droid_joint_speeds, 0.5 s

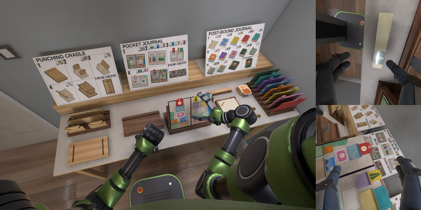R joints 44 -6 113 48 -114 -52, 462 -296 1035, 75 63 -19, 41 -24 88, 126, tips 0 -74 146, 12 73 147, -12 73 147. L joints -47 -6 110 -24 -84 -131, 350 -28 894, -14 0 -99, 99 6 -14, 84, tips 0 51 145, 12 -50 147, -12 -50 147. Torso joints 712. Base. Camera 100 -14 1704, 52 -9 -85, -18 -98 0

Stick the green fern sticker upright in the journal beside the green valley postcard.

[0.00, 0.00, 0.00, 0.00, 0.00, 0.00, 0.00, 0.000, 0.000, 0.000, 0.000, 0.000, 0.000, 0.000, 0.000, 0.000, 0.00, 0.00, -0.03, 0.00, 0.03, 0.01, 0.33, 0.000, 0.000, 0.000, 0.000, 0.000, 0.000, 0.000, 0.000, 0.000, 0.000, 0.000, 0.000, 0.000]
